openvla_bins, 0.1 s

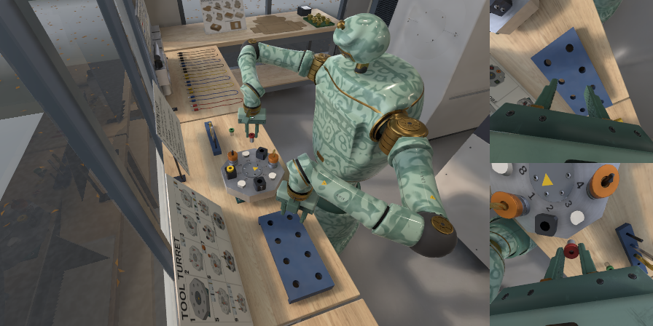R 30 -123 1027, 1 69 73, -100 -4 5, 27. L 152 163 751, 2 69 73, 88 33 -34, 52. Base. Camera 1621, -3 -69 -73

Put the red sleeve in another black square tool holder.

137 135 121 128 128 128 0 128 128 128 128 128 128 120 128 128 128
